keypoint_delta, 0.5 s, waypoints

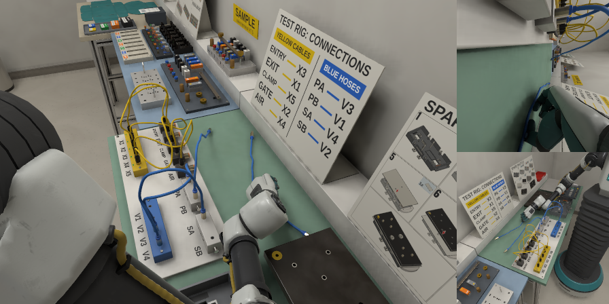R 120 627 552, 60 69 40, -55 0 83, 9, tips 18 30 106, 18 64 108, 6 44 74, -10 40 66, -21 39 59. Base. Camera 1480, 0 64 77, 100 0 0

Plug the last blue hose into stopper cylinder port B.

R488491495502500497497500505t500499500i500501500m500500500r500500499l500500500 B500500500
